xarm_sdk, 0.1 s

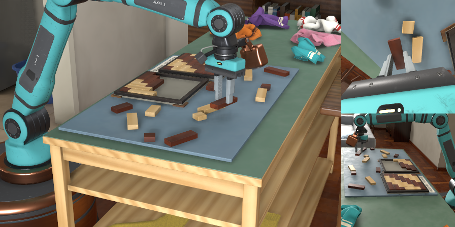R 828 -293 69, 0 0 -100, -83 56 0, 29. Camera 938 -1744 612, -17 91 -38, 98 18 -1
arm.set_servo_cartesian([827.9, -293.3, 69.4, 180.0, -0.1, -124.3])
arm.set_gripper_position(221)

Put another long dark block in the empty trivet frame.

arm.set_servo_cartesian([770.3, -248.2, 72.1, 179.9, -0.1, -119.3])
arm.set_gripper_position(3)
